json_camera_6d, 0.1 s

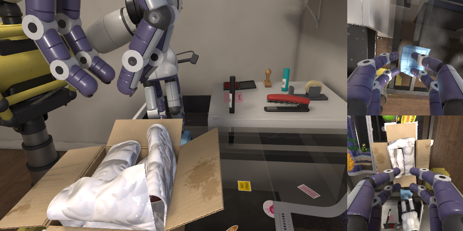R -80 -59 337, 8 91 40, -98 0 19, 28, tips 30 -27 235, 29 27 234, -29 27 234, -29 -27 235. L -9 25 752, 19 92 33, -5 35 -94, 37, tips 29 31 235, 29 -31 235, -29 -31 235, -29 31 235. Camera 1125, -7 -91 -40
{"right": {"position": [-0.080, -0.059, 0.337], "rotation": [-0.178, 0.407, -0.896, -0.981, -0.003, 0.193], "gripper": 0.028, "thumb": [0.030, -0.027, 0.235], "index": [0.029, 0.027, 0.234], "middle": [-0.029, 0.027, 0.234], "ring": [-0.029, -0.027, 0.235]}, "left": {"position": [-0.009, 0.025, 0.752], "rotation": [0.981, -0.159, -0.112, -0.051, 0.347, -0.937], "gripper": 0.037, "thumb": [0.029, 0.031, 0.235], "index": [0.029, -0.031, 0.235], "middle": [-0.029, -0.031, 0.235], "ring": [-0.029, 0.031, 0.235]}}

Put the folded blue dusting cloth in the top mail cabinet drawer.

{"right": {"position": [-0.080, -0.059, 0.337], "rotation": [-0.178, 0.407, -0.896, -0.981, -0.003, 0.193], "gripper": 0.028, "thumb": [0.030, -0.027, 0.235], "index": [0.029, 0.028, 0.235], "middle": [-0.029, 0.028, 0.235], "ring": [-0.029, -0.027, 0.234]}, "left": {"position": [-0.008, 0.027, 0.753], "rotation": [0.981, -0.158, -0.112, -0.051, 0.347, -0.936], "gripper": 0.037, "thumb": [0.029, 0.030, 0.234], "index": [0.029, -0.031, 0.235], "middle": [-0.029, -0.030, 0.235], "ring": [-0.029, 0.030, 0.235]}}
